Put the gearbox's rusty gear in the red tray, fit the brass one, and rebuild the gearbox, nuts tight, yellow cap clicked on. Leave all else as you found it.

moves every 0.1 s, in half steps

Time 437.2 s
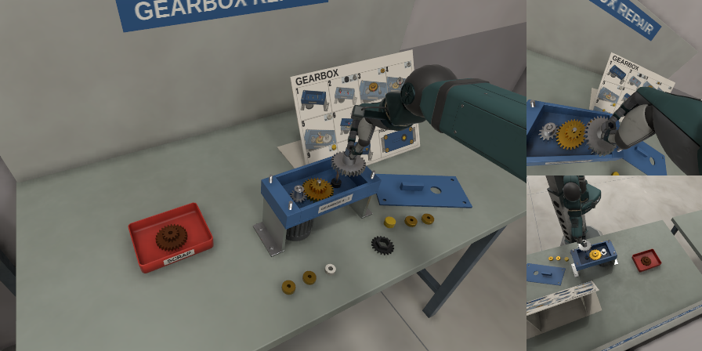C543 R552614391481598499502501600007t516532624i516562625m507545563e586553274

R484502543
R492514518
R498510504
R501502498
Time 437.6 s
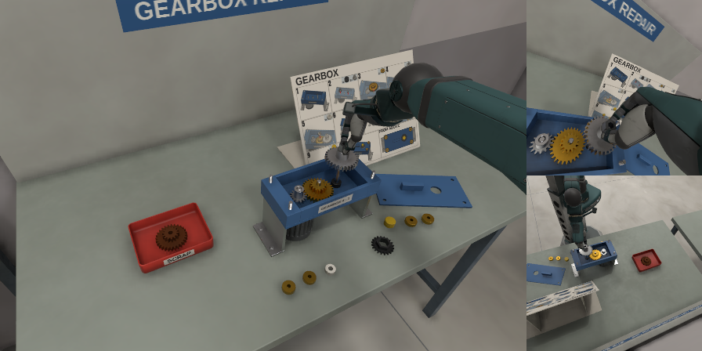C543 R551616395481598500501500600007t516531624i516562625m507545563e585556280

R501498498
hold
hold
R500502500
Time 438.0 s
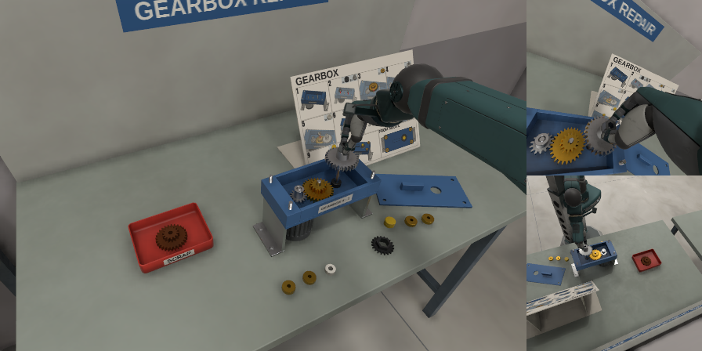C543 R551616395481598500501500600007t516531624i516562625m507545563e585555280

R500504500
R500506500
R503504499
R500502500
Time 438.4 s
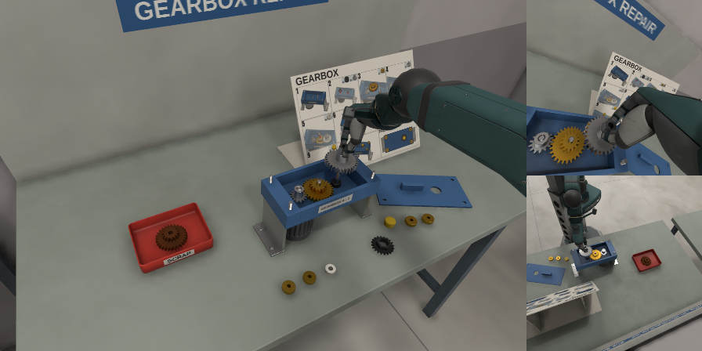C543 R551618395481598500501500600007t516531624i516562625m507545563e585556280

R500500500
hold
R502500496
hold
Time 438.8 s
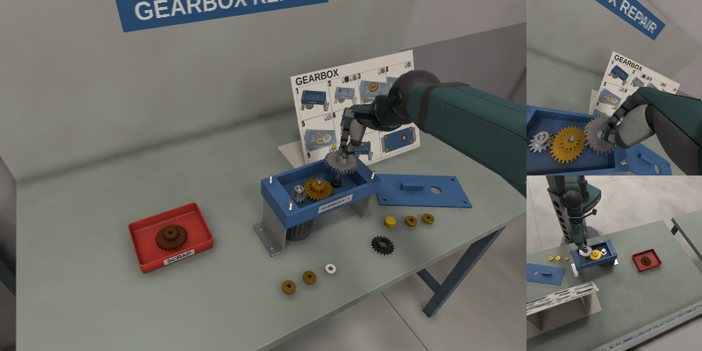C543 R551619395481598500501500600007t516531624i516562625m507545563e585556280

R502500501
R502502501
R500506500
R498508499499496497500
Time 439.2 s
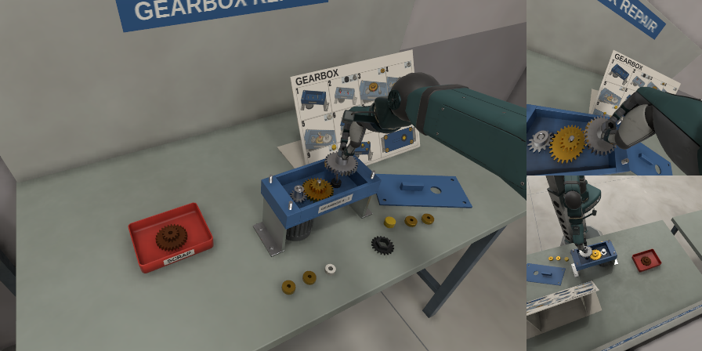C543 R551620395481598500501500600007t516531624i516562625m507545563e585556281

R498510499500494496500
R498510499500492494500
R498510499500490494500
R500508500
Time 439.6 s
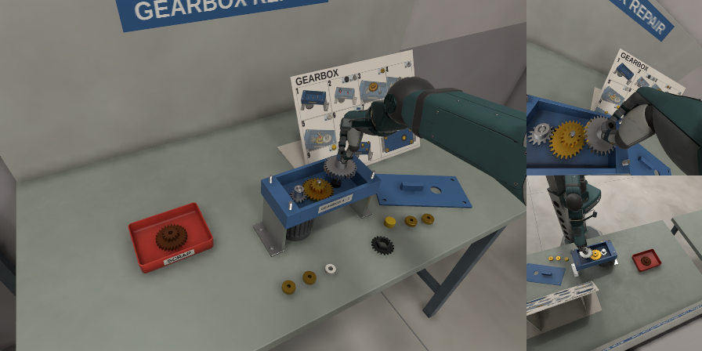C543 R551623395486599499495500600007t516531624i516562625m507545563e584556282

R500508500
R501508498500500500500
R500508500
R500508500
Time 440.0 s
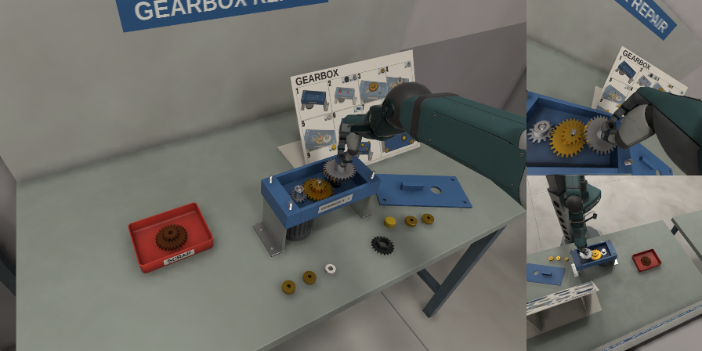C543 R551625395486599499495500600007t516531624i516562625m507545563e584556282

R500508500
R500508500
R500508500
R500510500
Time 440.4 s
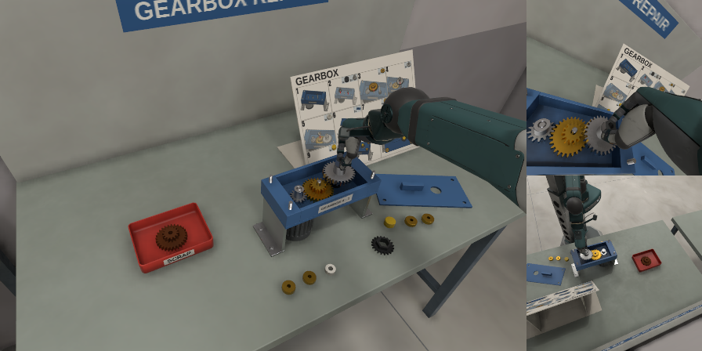C543 R551627395486599499495500600007t516531624i516562625m507545563e584557283

R500510500
R500508500
R500508500
R500510500
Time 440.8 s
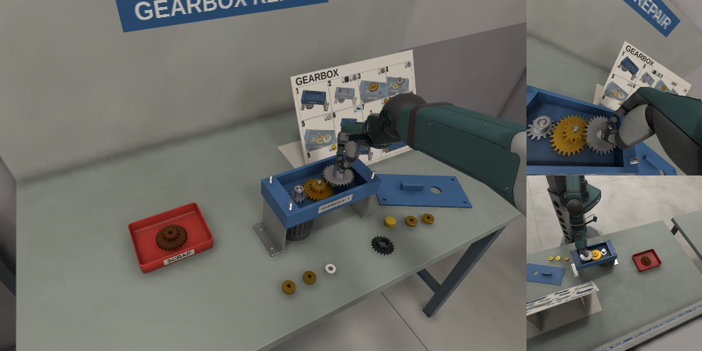C543 R551630395486599499495500600007t515531624i516561625m507545563e584557283

R500510500
R500510500
R500508500
R500506500
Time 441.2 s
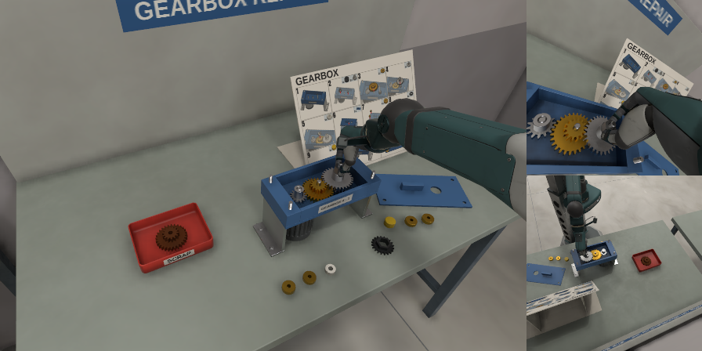C543 R551632395486599499495500600007t515531624i516561625m507545563e584557284

hold
R500502500
hold
hold
R500498500
hold
hold
hold
R500498500
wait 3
R500500500t502514496i502488496
Rt501504499i501496499
Rt500499500i500501500
Rt500497500i500503500
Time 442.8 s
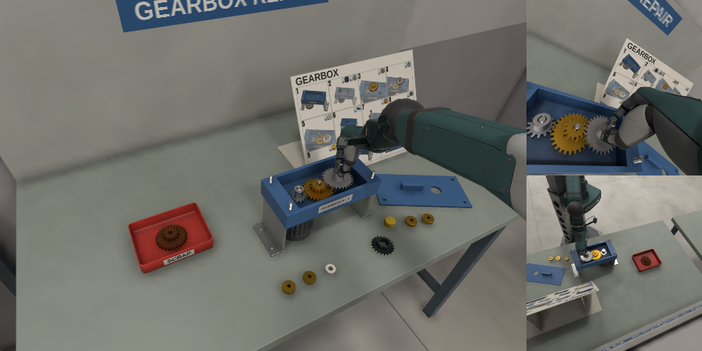C543 R551632395486599499495500600010t515529625i516563626m507545563e584557284

Rt500495500i500505500m500500501
Rt500490500i500510500m500501503
Rt500493500i500508500m500498507
Rm499498508
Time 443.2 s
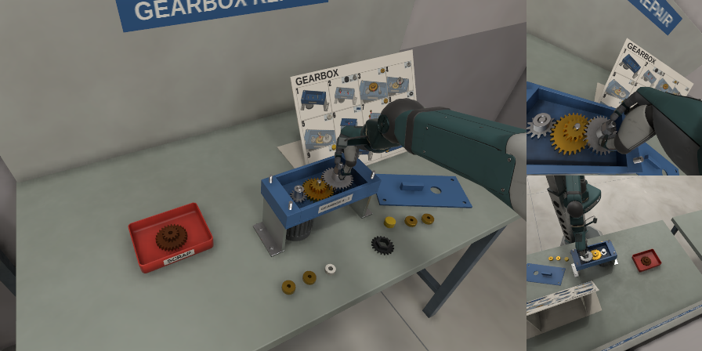C543 R551632395486599499495500600022t515521625i516572626m507545567e584557284

Rm499499507
Ri499500500
R500496500
R501482498t500501500m500500501
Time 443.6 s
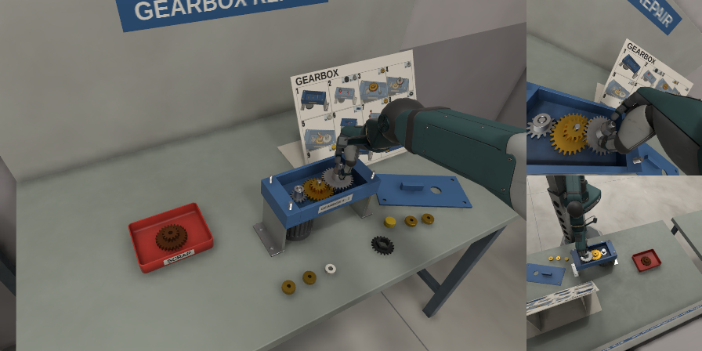C543 R551632395486599499495500600023t515521625i515573626m506544573e584557284

R500466496
R499456493500498500500
R498454484501496498500
R496466462502492496500
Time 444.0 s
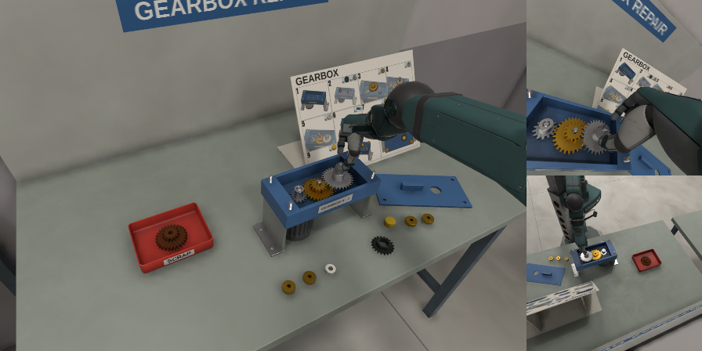C543 R551623392487599500493500600022t515522625i515573626m506543574e584556280

R492484436500486494500i500499500
R488506415501482492500
R487522406502480490500
R486536403500478489500
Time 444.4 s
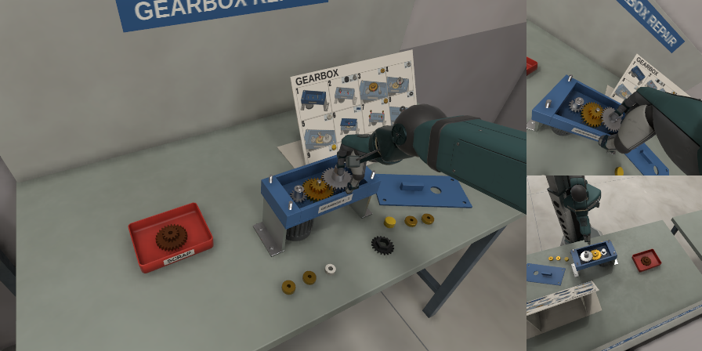C543 R549624376492600500481498598021t515522625i515573626m506543574e587551267

R485550410499480491500
R486566423499482493500
R490578435500484494500
R490590450500486496500
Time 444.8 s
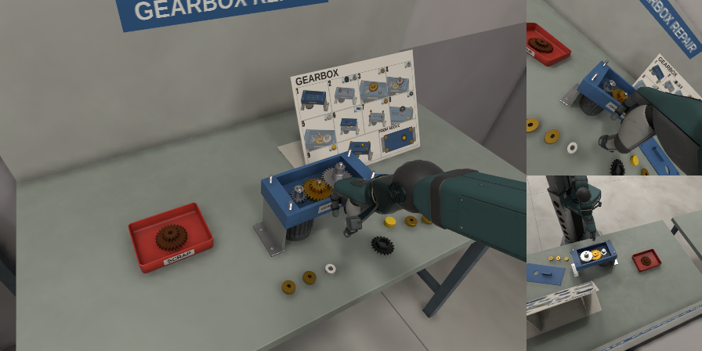C543 R547640358499600500466499594021t515522625i515573626m506543574e589550258

R491596464500490496500
R492600477
R495594485500496500500
R499574493500498500500
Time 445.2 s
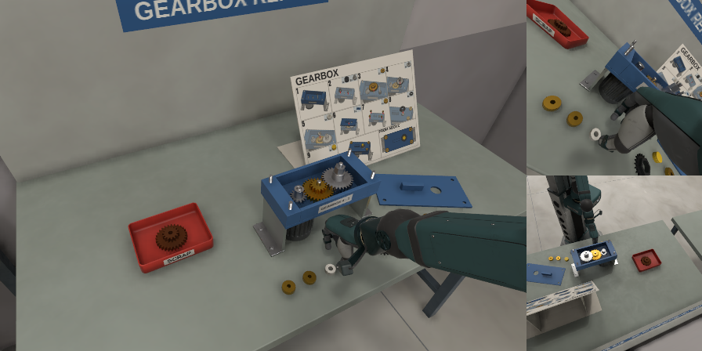C543 R546659354500600500463500593021t515522625i515573626m506543574e586551265

R499550497
R500526500
hold
hold
R500500500
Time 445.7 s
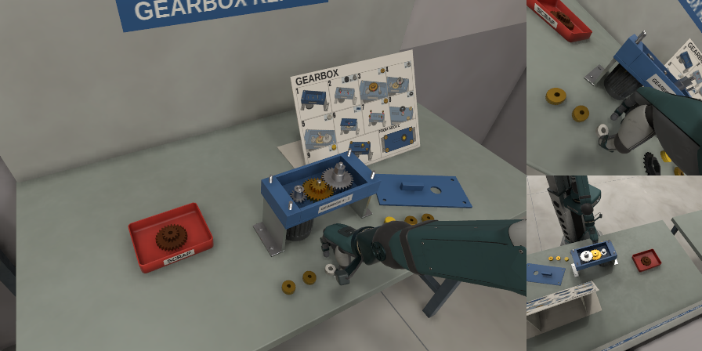C543 R546666353500600500462500593021t515522625i515573626m506543574e584552269

R498508499
R498516499
R500522500
R503522499
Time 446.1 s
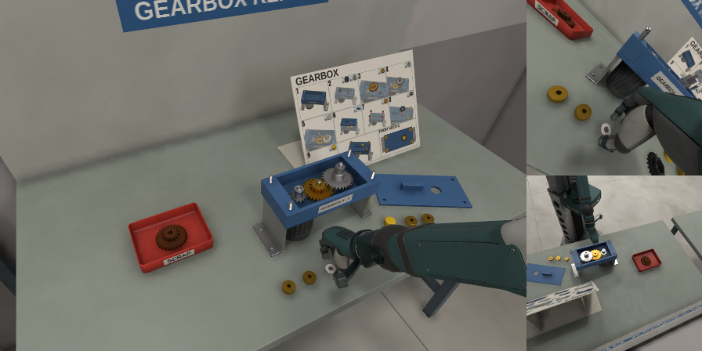C543 R545668353500600500462500593021t515522625i515573626m506543574e583553271

R503514499
R500506500
R500504500
hold
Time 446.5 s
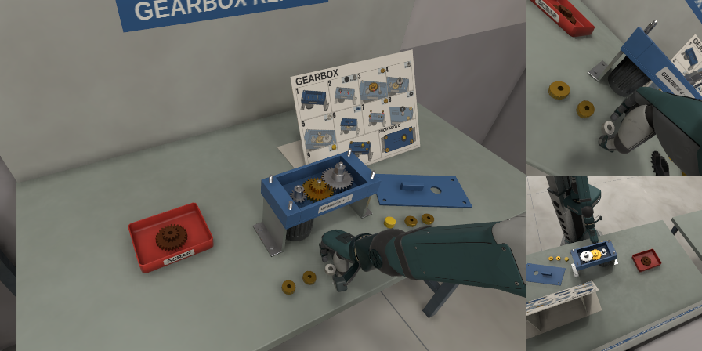C543 R546671353500600500462500593021t515522625i515573626m506543574e582553273

hold
Rt500506500i500494500
hold
Rt500506500i500493500
Rt500505500i500493500
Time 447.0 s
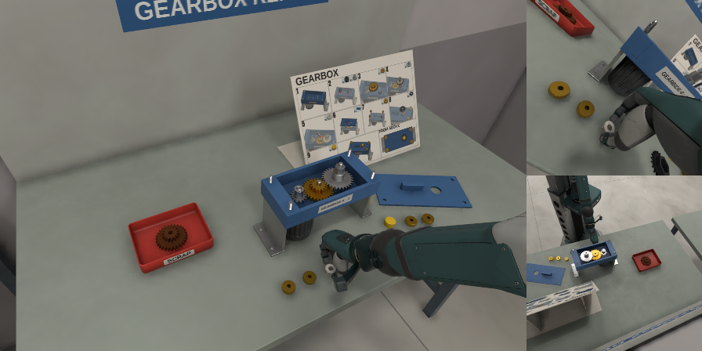C543 R546671353500600500462500593013t515527625i515568626m506543574e582553273

Rt500505500i501493500
Rt500505500i501492500
Rt500503499i501495498
Rt500505498i501493497m500500497
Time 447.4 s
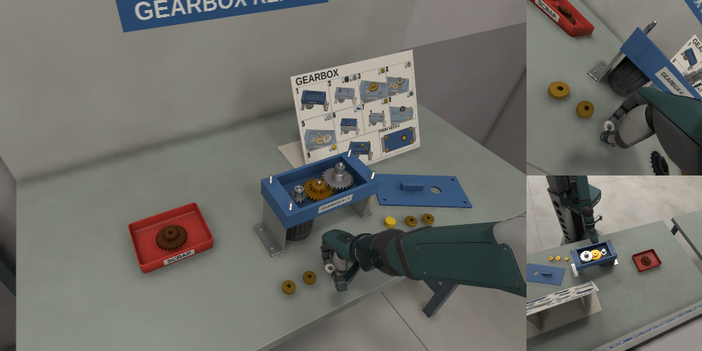C543 R546670353500600500462500593009t515529625i515564627m506543574e582553273

Rt500506498
Rt500506498m500500497
Ri500495499m500500497
hold
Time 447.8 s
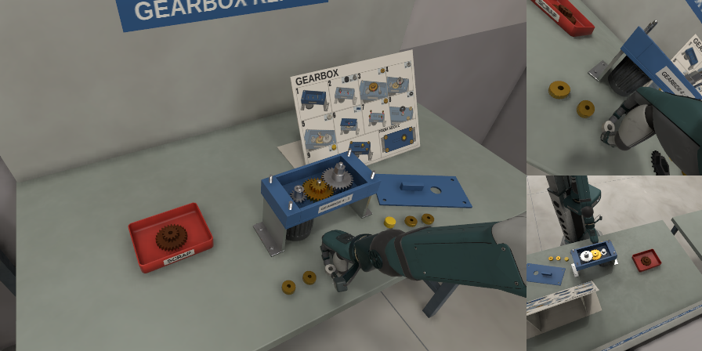C543 R546671353500600500462500593009t515529624i516563625m506544571e582553273

Rt501506499m500500497
R500498500
R500488500
R500470500
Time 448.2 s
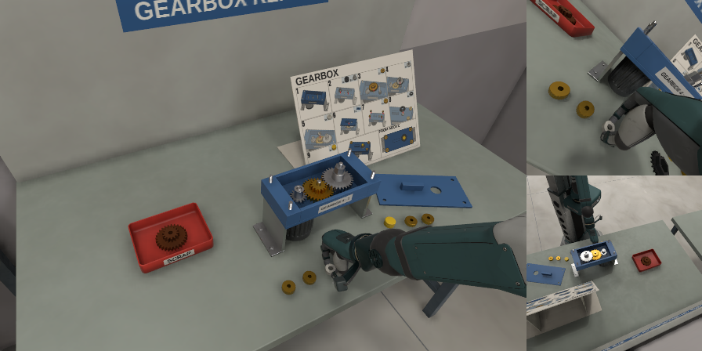C543 R546670353500600500462500593010t515529624i515563626m506544568e583553272

R499444502
R500420504
R501404509
R499398513
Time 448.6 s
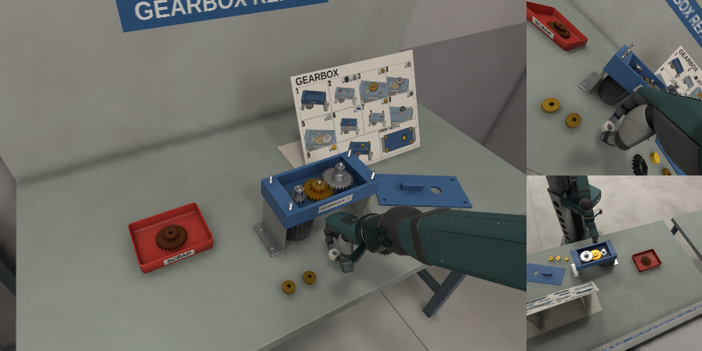C543 R546654354500600500463500593009t515529625i515563626m506544567e587550262

R496396524500502500500
R493402538
R490420554498502499500
R486438570498502499500
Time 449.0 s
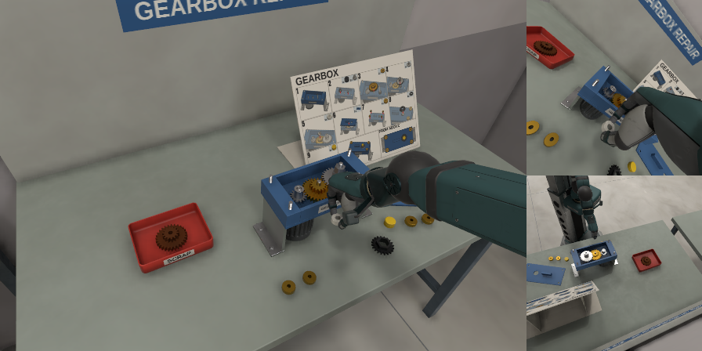C543 R544633362500600500464500593009t515529625i515563626m506544567e588550259

R481464587500504500500
R479486597
R481504594502502501500
R486512581502502501500
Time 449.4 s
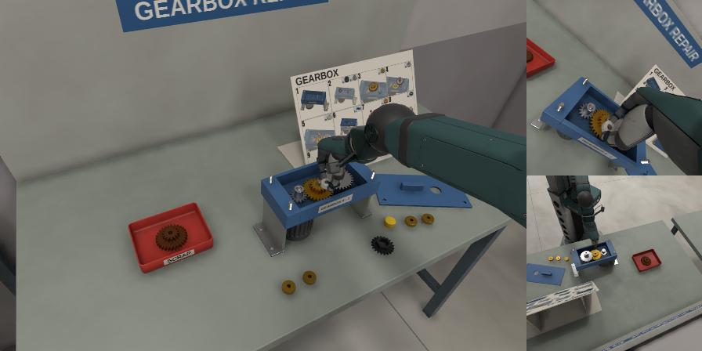C543 R540628379500600499466501594009t515529624i515563626m506544567e582554275

R492518551502502501500
R497522523
R500516506
hold
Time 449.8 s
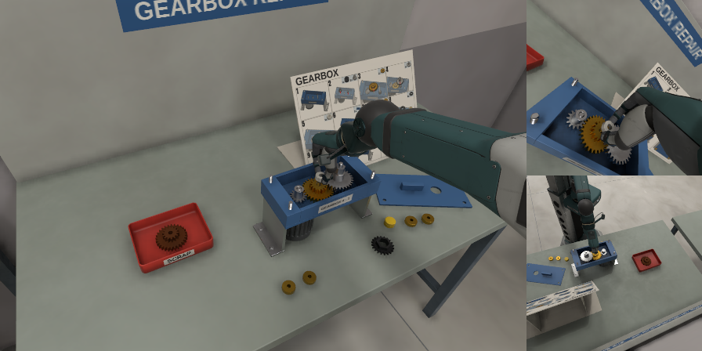C543 R539632389500600500467500594009t515529625i515563626m506544567e580557282

hold
hold
hold
R500504500
R499508502
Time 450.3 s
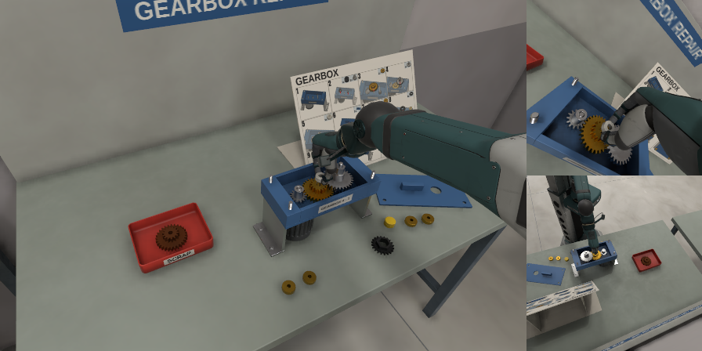C543 R539633389500600500467500594009t515529625i515563626m506544567e580557282

R499508502
R500508500
R500506500
R499504502
